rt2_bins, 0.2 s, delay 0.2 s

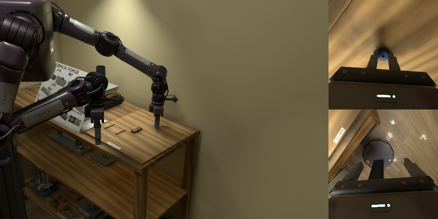R 288 -107 187, 0 0 -100, 0 -100 0, 110. L 597 249 28, 0 0 -100, -11 -99 0, 26. Base. Camera 284 -1176 776, 22 89 -41, 98 -21 6

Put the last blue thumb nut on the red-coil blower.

0 128 128 128 128 128 128 0 122 132 153 128 128 130 254 128 128 128
